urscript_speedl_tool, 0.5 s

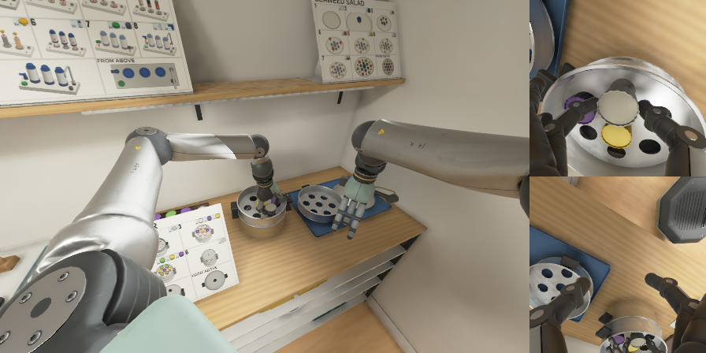R 284 446 409, 0 100 0, -56 1 -83, 65, tips 0 -42 145, 23 102 129, 0 40 147, -23 102 129. L 25 548 537, 16 98 13, -74 21 -64, 42, tips 0 32 145, 23 -86 140, 0 -29 146, -23 -87 141. Base. Head 36 35. Camera 685, 0 58 81, 100 0 0

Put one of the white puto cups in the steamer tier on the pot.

speedl(in_tool([0.000, 0.000, 0.000, 0.00, 0.00, 0.00]), a=5) # right
rq_move(123) # right
set_thumb([0.000, 0.000, 0.000]) # right
set_index([0.000, 0.000, 0.000]) # right
set_middle([0.000, 0.000, 0.000]) # right
set_ring([0.000, 0.000, 0.000]) # right
speedl(in_tool([0.011, 0.001, 0.009, 0.00, 0.00, 0.00]), a=5) # left
rq_move(199) # left
set_thumb([0.000, 0.000, 0.000]) # left
set_index([0.000, 0.000, 0.000]) # left
set_middle([0.000, 0.000, 0.000]) # left
set_ring([0.000, 0.000, 0.000]) # left
set_base([0.000, 0.000, 0.000])
set_head([0.00, 0.00])
